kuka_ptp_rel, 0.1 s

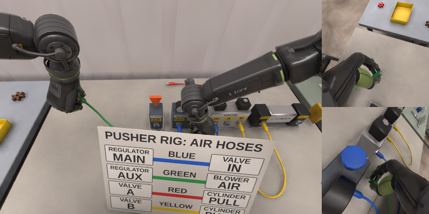R joints 102 24 -128 113 -93 74 -5, 380 -134 56, -3 31 -95, 1 -95 -31, 9, tips 15 34 124, 24 58 125, 6 58 125, -11 43 56, -22 42 51. L joints 126 44 -124 120 -79 87 32, 419 241 233, 51 -9 -85, 65 -61 45, 10, tips 15 -34 124, 24 -58 125, 6 -59 125, -10 -43 56, -22 -42 51. Torso joints 459. Base. Camera 98 -1 600, 61 -1 -79, -2 -100 0

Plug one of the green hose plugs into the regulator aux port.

R: PTP_REL {A1 -0.06, A2 0.05, A3 0.09, A4 -0.81, A5 0.39, A6 0.08, A7 -1.24}
R: GRIP(0.0)
L: GRIP(0.0)
